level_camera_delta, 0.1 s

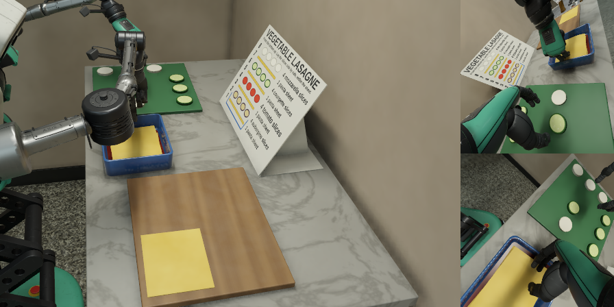R -238 698 1152, 15 84 -52, -24 54 81, 25, tips 10 17 124, 21 57 125, 4 57 125, -10 43 56, -22 41 51. L -284 651 1409, 1 100 0, -82 1 58, 63, tips 15 -8 124, 23 -86 125, 6 -86 125, -10 -40 66, -21 -39 59. Base. Camera 771, 4 57 82, 100 -6 0

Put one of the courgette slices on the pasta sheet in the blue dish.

R498495508501500500501t500500500i500500500m501500500r500500500l501499501 L500500500500500500501t500500500i500500500m500500500r500500501l500500500 B500500500
